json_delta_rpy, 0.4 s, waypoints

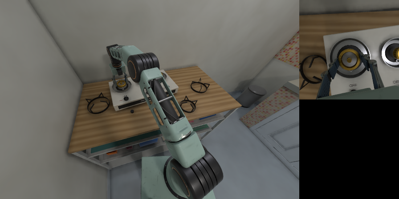R 661 349 981, 18 9 -98, 47 -88 0, 77. Camera -2 133 1513, 66 -2 -75, -3 -100 0

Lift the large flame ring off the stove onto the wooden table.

{"arm": {"position": {"x": -0.4, "y": -0.1, "z": 41.1}, "rotation": {"roll": 0.1, "pitch": -0.1, "yaw": 0.0}, "grip": 0.54}}
